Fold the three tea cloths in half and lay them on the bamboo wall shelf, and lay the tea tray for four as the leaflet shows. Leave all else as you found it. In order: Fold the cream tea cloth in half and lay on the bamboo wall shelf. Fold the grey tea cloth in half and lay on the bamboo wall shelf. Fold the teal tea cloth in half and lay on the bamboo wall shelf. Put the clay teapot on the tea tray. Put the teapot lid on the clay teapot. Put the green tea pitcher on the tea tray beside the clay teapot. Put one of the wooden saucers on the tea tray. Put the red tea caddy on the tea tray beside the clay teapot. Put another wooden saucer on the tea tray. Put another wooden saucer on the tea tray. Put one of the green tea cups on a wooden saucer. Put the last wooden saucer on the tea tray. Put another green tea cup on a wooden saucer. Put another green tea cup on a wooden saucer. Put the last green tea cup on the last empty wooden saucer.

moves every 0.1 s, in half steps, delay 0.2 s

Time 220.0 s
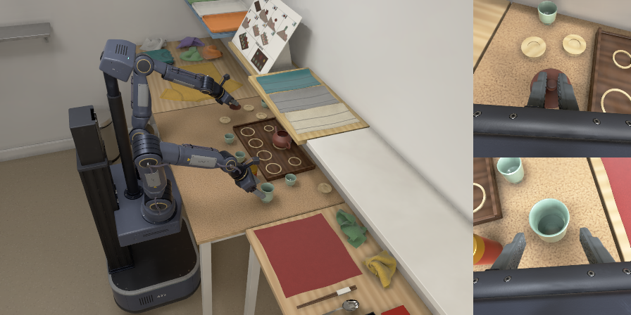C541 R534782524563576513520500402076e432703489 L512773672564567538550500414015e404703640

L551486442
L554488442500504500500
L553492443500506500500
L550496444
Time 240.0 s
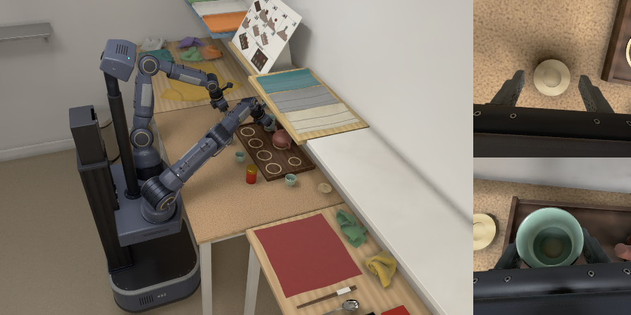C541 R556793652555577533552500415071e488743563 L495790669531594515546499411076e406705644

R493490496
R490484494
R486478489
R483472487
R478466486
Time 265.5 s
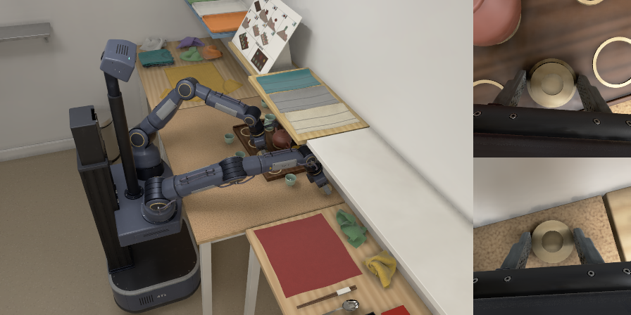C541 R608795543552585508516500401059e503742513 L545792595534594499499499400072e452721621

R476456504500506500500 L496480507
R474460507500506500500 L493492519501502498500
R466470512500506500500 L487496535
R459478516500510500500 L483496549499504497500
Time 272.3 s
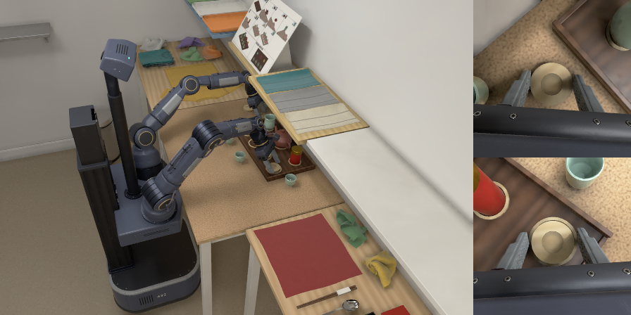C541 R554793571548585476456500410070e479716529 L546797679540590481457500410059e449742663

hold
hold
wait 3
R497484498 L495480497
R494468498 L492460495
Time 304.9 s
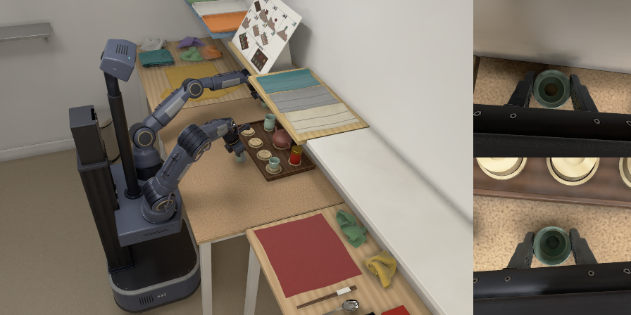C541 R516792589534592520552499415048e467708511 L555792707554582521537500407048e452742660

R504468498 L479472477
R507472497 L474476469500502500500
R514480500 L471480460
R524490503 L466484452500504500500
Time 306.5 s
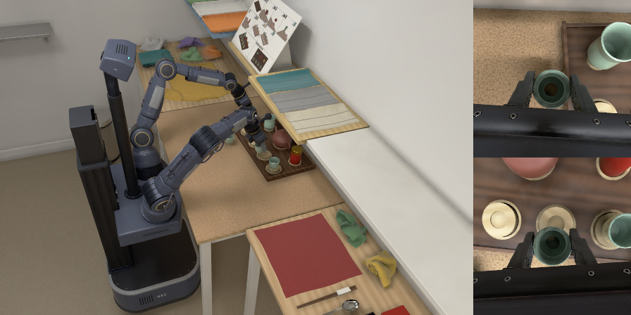C541 R540783595534592520552499415048e480715518 L532781665556581514524500403048e424710645

R515510502 L486498436500508500500
R513510501 L490498449500506500500
R509508501 L492500464
R506506502 L494502472499502502500
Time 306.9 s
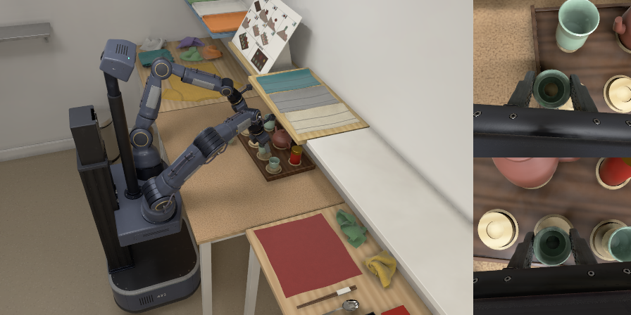C541 R544786596534592520552499415048e482717520 L529781650557581511519500402048e421708642

R502504501 L496506476
L497510479500502500500
L497512482
L497512486500502500500
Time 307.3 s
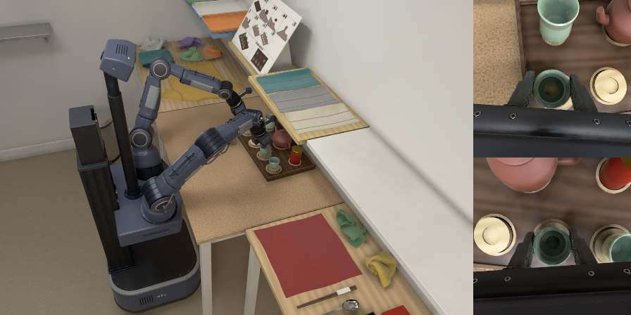C541 R545787597534592520552499415048e483718520 L528783645557582510517500402048e421707640

L496512491
L497510493
hold
hold
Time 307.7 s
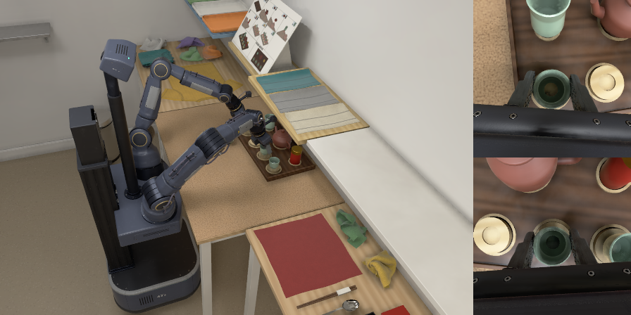C541 R545787597534592520552499415048e483718520 L528785642557582509517500401048e422707640

hold
R500498500 L500500500
L500502500
R500500500 L499502502
R500502500 L499502502
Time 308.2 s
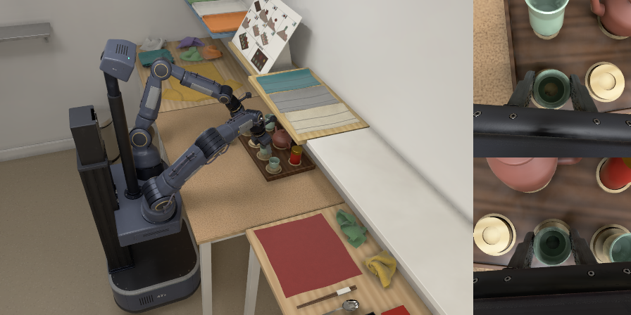C541 R545787597534592520552499415048e483718520 L528786642557582509517500401048e423708640

R500504500 L500502500
R500504500 L500502500
R498504499 L500500500
L499500502
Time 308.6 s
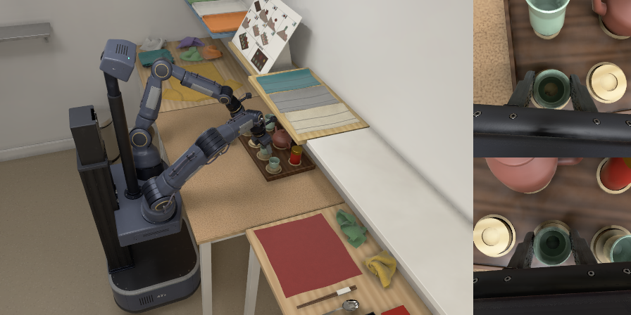C541 R546788597534592520552499415048e483718521 L529787643557582509517500401048e423708640

R498500499
L498500499
hold
hold
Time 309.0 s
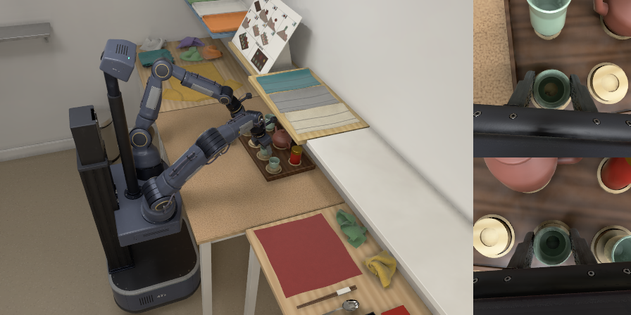C541 R546789597534592520552499415048e483718521 L529787643557582509517500401048e423708640

R498498499500500500509
R498498499498500499518 L497498498
hold
R497500501500500500500 L497496498
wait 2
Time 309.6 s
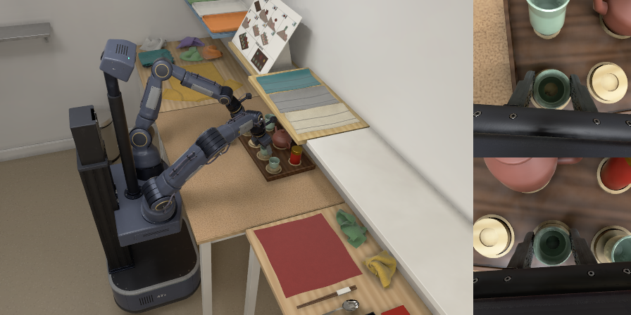C541 R546789597535592520552499415060e483718521 L528787643557582509517500401048e423708640

R498498499
hold
L498500499
L498502499
L497504501
hold
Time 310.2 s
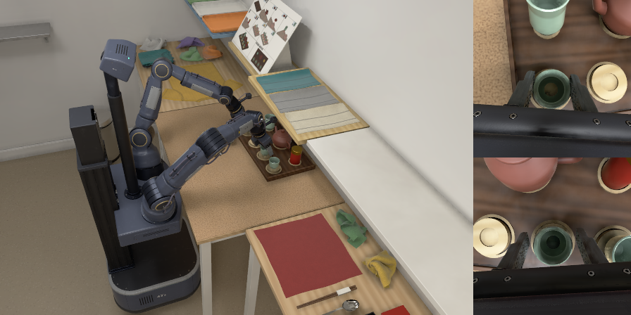C541 R546789597534592520552499415066e483718521 L528787642557582509517500401048e423708640

L498502499
hold
L498500499
hold
hold
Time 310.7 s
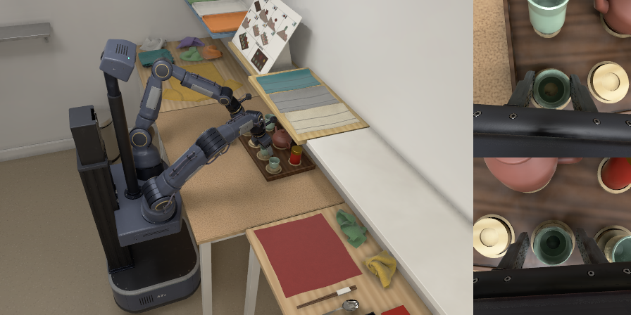C541 R546789597535592520552499415066e483718521 L528788643557582509517500401048e423708640

L498500499500500500509
hold
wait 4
L500498500500500500509
hold
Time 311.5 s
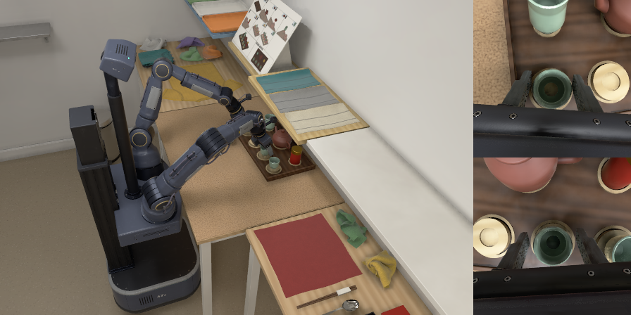C541 R546789597534592520552499415066e483719521 L528788643557582509517500401057e423708640

L498498499
hold
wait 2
R495486497 L493486500
R492474497 L486472500
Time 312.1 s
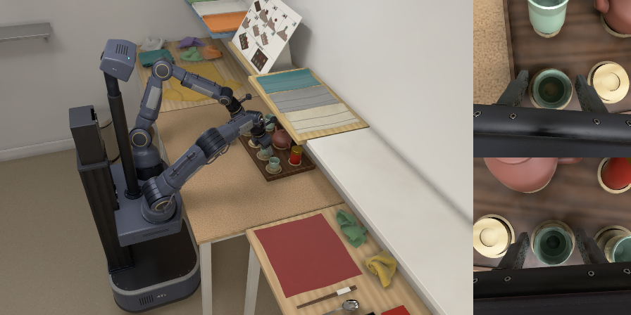C541 R546789597535592520552499415066e483718521 L528788643557582509517500401066e423708640

R487464494 L479460499
R485462493 L476460497
R483464489 L473466494
R481468488500500500506 L472476492500500500504
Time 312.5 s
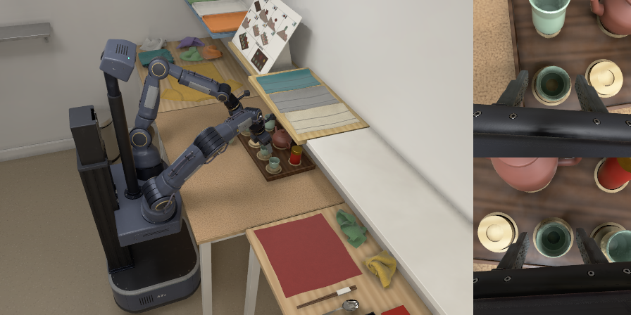C541 R544783596535592520552499415066e481716519 L525781642557582509517500401066e418706640

R481470481 L472486485
R479476473500502500512 L469496478499502502500
R479480456500504500500 L464502470500502504500
R477482443500506500505 L461504464500502507506
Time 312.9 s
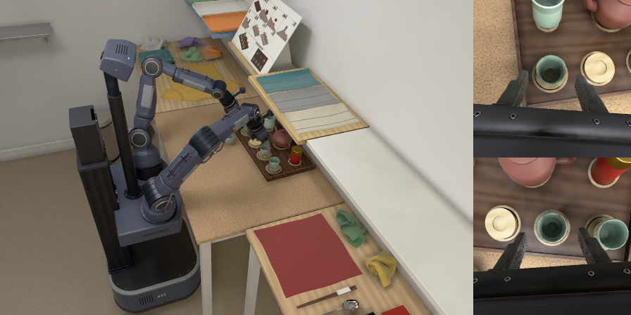C541 R540777592535592520552499415078e476713515 L519778640556582509516499401066e412704639

R473482426500506500500 L461506461499502509500
R473484416500506500506 L463506462499502509497
R472484406500508500500 L459508464499502509500
R476484400500510500505 L458508466500502507500
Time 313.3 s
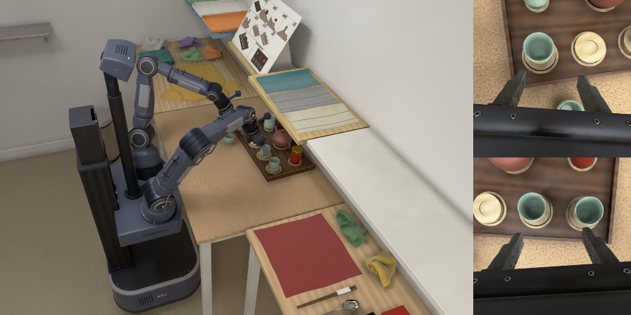C541 R535773577536591519548499412089e467708505 L511780632552585508515500401072e408703638

R478484396500510500500 L456512469498502506500
R480486393500510500506 L457514470497502508500
R478486393499510502500 L463514476498500506500
R476488400499510502505 L471512482500500504500
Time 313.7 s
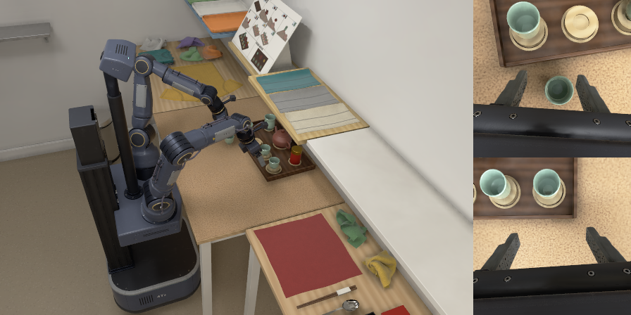C541 R530770553538591516541499409100e451705494 L502782625547588506513500401069e403703638

R477490405500508500500 L481506488
R480494412500508500506
R482496417500508500500
R485498434500506500500
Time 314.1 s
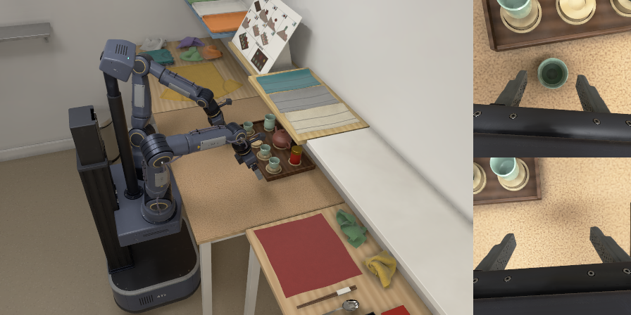C541 R527768536538591514536500407110e436703490 L499784622546589506513500401069e402702638

R490500460
hold
R498498499
hold
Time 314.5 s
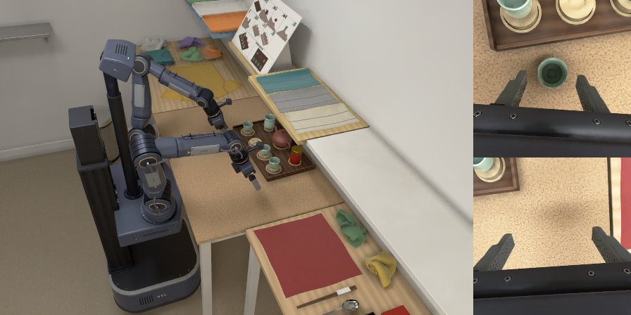C541 R525769526539591514534500406110e430703490 L499784623546589506513500401069e402702638

hold
hold
L502506501500500500503
R497498501500502500500 L506514502500500500497
L509522501
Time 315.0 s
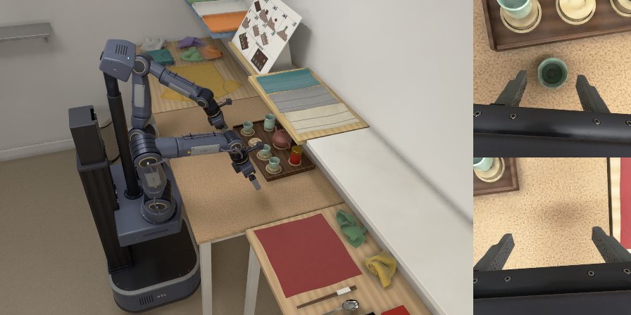C541 R525768526538591513534500406110e430703490 L499785623546589506513500401069e402702638

L512526500
L512528500500500500497
L512526500
L509520501
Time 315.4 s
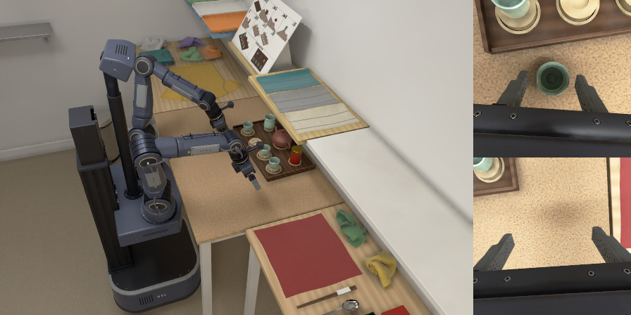C541 R525768526538591513533500406110e430703490 L502790623545589506513500401066e407703637

L507516500500500500497
L503510499
hold
hold
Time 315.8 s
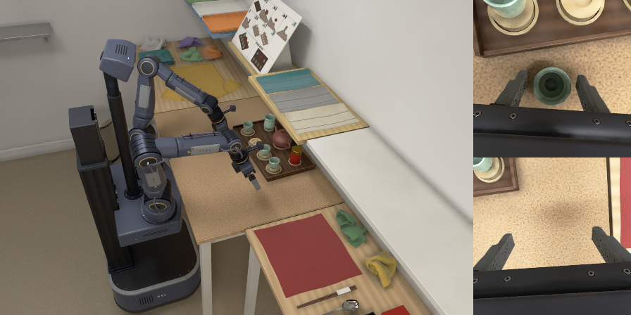C541 R525768526538591513533500406110e430703490 L503794623545589506513500401066e411703637

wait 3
L497498501500500500497
hold
hold
L498498499500500500497
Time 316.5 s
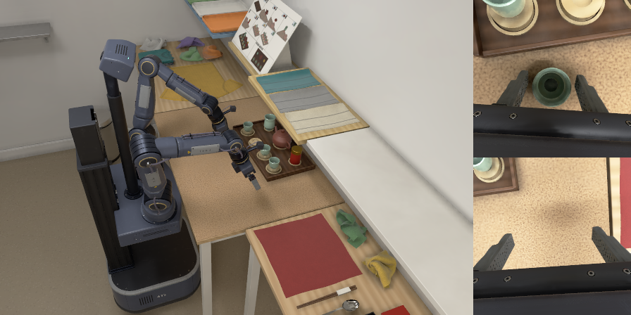C541 R525768526538591513533500406110e430703490 L503794623545589506513500401063e411703637

hold
L500498500500500500497
hold
hold
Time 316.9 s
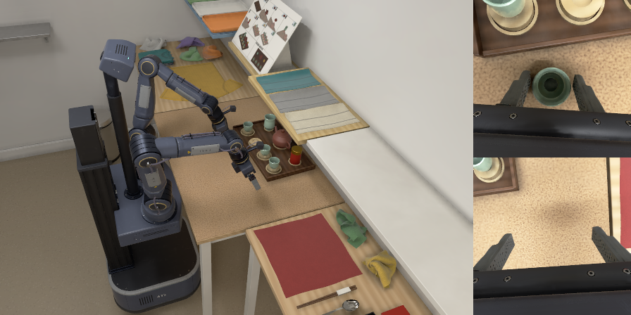C541 R525768526538591513533500406110e430703490 L503794623545589506513500401057e411703637

L497500501500500500497
hold
L497498501501500498497
L498498499
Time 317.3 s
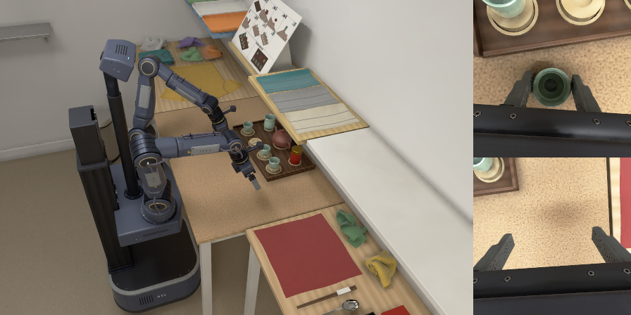C541 R525768526538591513533500406110e430703490 L503794623545589506513500401051e411703637

L498498499500500500497
hold
L497500501500500500497
hold
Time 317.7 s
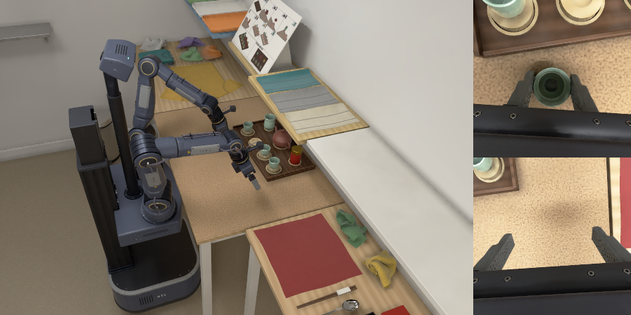C541 R525768526538591513533500406110e430703490 L503794623545589506513500401048e411703637

hold
L500500500500500500497
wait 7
L500488500
L500474500
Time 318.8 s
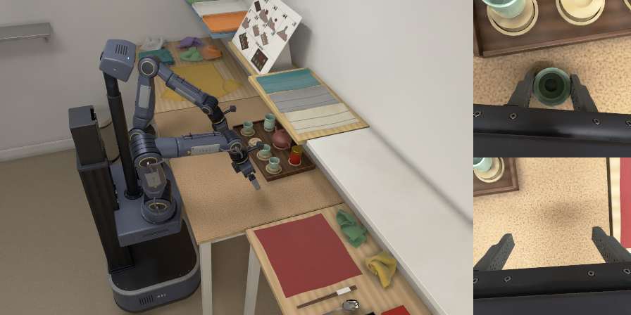C541 R525768526538591513533500406110e430703490 L503793623545589506513500401048e411703637

R498498499 L501462498
L503458495
L506464494
L508472495
